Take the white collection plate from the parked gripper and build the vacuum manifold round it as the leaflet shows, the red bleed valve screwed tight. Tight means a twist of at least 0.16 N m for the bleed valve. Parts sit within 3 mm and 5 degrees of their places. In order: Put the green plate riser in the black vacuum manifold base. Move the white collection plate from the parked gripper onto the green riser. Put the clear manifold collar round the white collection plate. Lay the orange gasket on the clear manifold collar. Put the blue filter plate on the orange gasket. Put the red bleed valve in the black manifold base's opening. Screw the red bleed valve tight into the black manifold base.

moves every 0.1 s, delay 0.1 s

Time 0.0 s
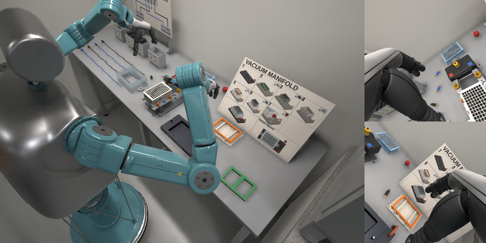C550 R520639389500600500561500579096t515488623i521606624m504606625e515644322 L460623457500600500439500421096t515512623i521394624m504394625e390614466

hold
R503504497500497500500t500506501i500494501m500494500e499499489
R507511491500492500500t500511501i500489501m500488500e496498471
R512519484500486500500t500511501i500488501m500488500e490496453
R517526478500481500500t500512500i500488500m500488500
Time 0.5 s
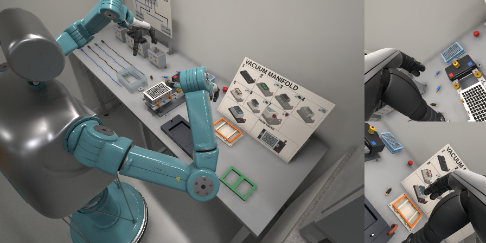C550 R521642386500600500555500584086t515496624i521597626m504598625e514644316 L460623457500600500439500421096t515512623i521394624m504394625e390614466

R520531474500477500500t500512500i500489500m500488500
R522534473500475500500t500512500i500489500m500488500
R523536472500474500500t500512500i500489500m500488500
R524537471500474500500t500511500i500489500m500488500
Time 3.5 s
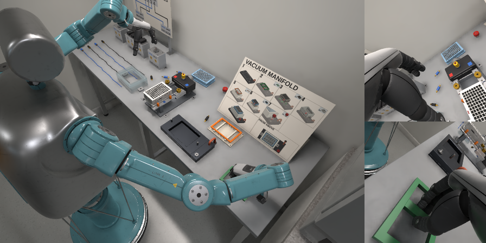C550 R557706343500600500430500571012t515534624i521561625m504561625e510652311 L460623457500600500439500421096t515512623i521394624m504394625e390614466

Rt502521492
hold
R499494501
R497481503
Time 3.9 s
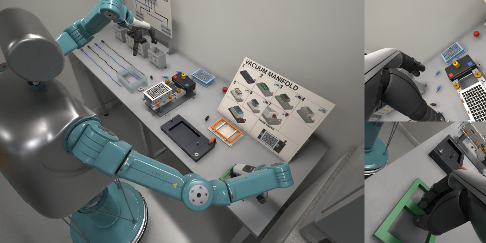C550 R557706343500600500430500571010t515535624i521561624m504561625e510652311 L460623457500600500439500421096t515512623i521394624m504394625e390614466

R491468510e498491482
R479461522e496490476
R467465535500501500500
R460475543
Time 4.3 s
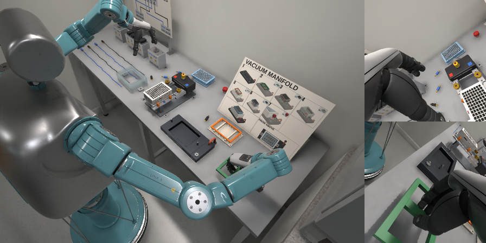C550 R551693350501600500430501571010t515535623i521561624m504561625e509649305 L460623457500600500439500421096t515512623i521394624m504394625e390614466

R456486548501501501500
R454493550501501501500
R453496551501501501500
R453497552501501501500
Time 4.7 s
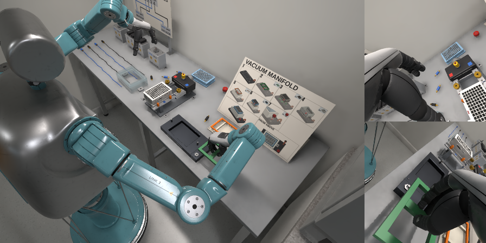C550 R532687369501600499431501572010t515535623i521561624m504561625e507652303 L460623457500600500439500421096t515512623i521394624m504394625e390614466

R454499552501502501500
R454501551
R456508549
R459517546501501500500
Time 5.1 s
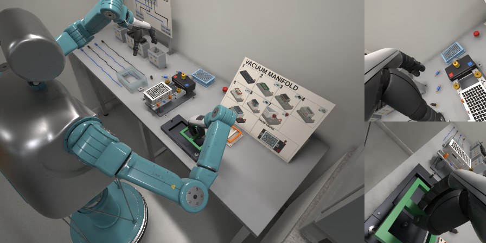C550 R512687390500600499432501573010t515535623i521561624m504561625e506660312 L460623457500600500439500421096t515512623i521394624m504394625e390614466

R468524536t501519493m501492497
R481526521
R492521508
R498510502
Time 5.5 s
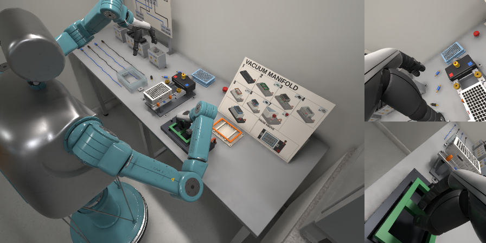C550 R501697403500600499433501574010t515535624i521560624m504561625e503667322 L460623457500600500439500421096t515512623i521394624m504394625e390614466

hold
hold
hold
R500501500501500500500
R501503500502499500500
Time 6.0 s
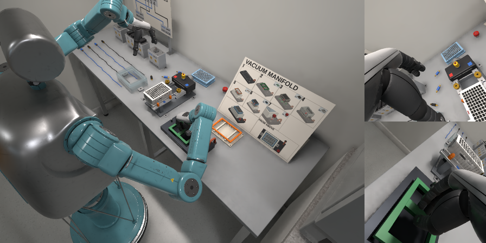C550 R501699403500600500433500574010t515535624i521560624m504561625e502669322 L460623457500600500439500421096t515512623i521394624m504394625e390614466

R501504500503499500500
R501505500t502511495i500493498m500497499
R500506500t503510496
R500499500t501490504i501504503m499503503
